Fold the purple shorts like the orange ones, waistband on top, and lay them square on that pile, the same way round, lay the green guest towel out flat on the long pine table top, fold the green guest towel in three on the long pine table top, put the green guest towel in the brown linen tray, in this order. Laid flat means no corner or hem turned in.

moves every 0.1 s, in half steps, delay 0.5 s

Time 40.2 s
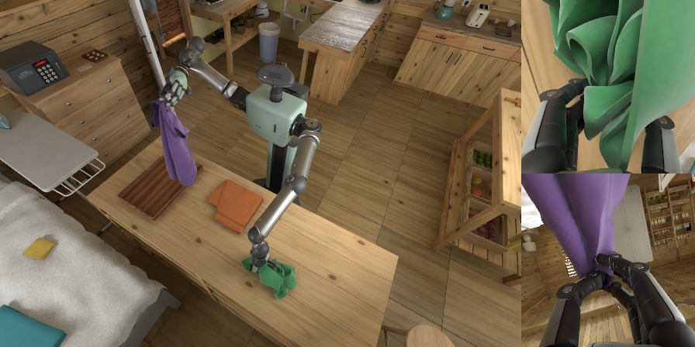C553 R406659457467534412590483460001t500493644i523493642m500512649r477492642e406675577 L507825343500600500449500414022t500527645i523474647m500487647r477488647e546726403

Li500507499
Li500507499
hold
Lt500498499i500506499
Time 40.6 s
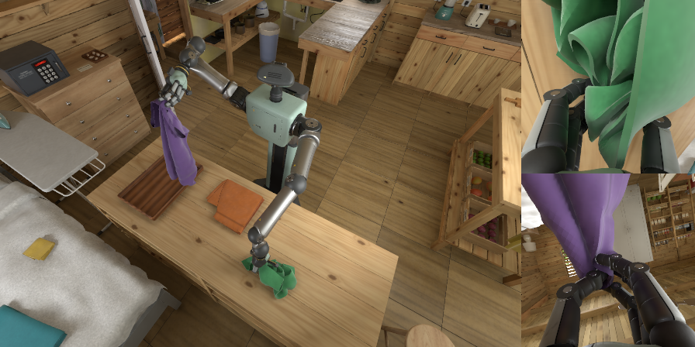C553 R406659457467534412590483460001t500493644i523493642m500512649r477492642e406675577 L507825343500600500449500414016t500524646i523478647m500491648r477494647e546726403

Li500506499m500503499
Li500506500
Lt500499500i500506500
Li500506500
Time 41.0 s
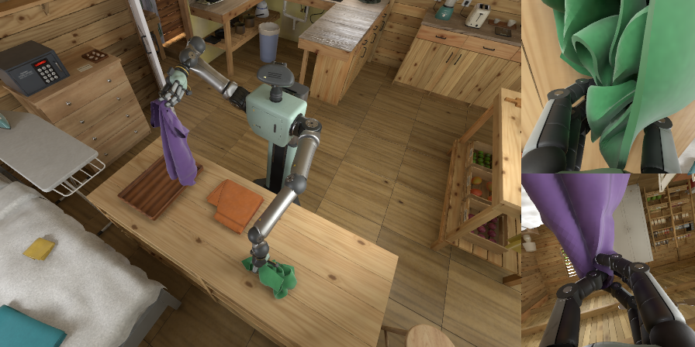C553 R406659457467534412590483460001t500493644i523493642m500512649r477492642e406675577 L507825343500600500449500414016t500525646i523483647m500492648r477499647e546726403

Li500507499
Li500508499
Li500508499
Li500508499
Lt500494498i500504498m500504498r500501499
